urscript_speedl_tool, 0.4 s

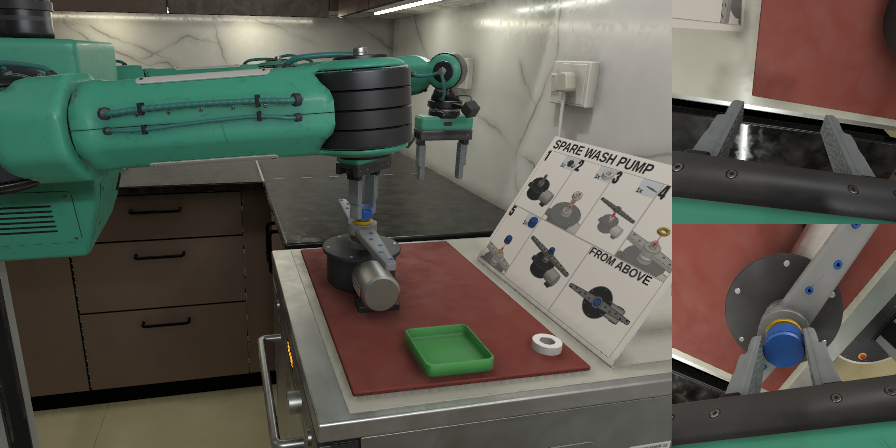R 53 276 938, 0 100 0, -59 0 -81, 37. L 223 242 1102, 0 100 0, -98 0 -19, 75. Base. Camera 425, 0 31 95, 100 -1 0

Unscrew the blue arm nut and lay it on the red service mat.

speedl(in_tool([0.002, 0.000, -0.001, 0.00, 0.00, -2.04]), a=5) # right
rq_move(192) # right
speedl(in_tool([0.000, 0.000, 0.000, 0.00, 0.00, 0.00]), a=5) # left
rq_move(81) # left
set_base([0.000, 0.000, 0.000])
